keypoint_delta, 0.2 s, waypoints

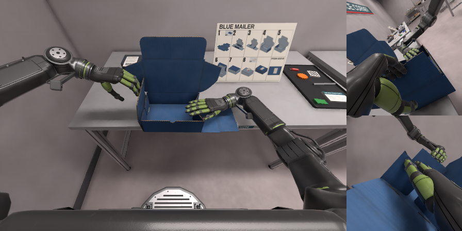R 127 487 356, -61 78 -15, -73 -63 -27, 30, tips 55 104 74, 26 145 95, 5 153 101, -17 144 98, -39 123 86. L -173 339 364, 43 90 0, -90 43 0, 60, tips 15 -9 124, 21 -84 125, 4 -84 126, -12 -85 122, -27 -87 109. Base. Head 0 52. Camera 1307, 0 79 62, 100 0 0

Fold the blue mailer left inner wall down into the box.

R499510500494493495515513504t500500500i503491510m500500500r500500500l498498502 L514499500496502501504498501t500500499i500500499m500500499r500500500l500500500 B500500500
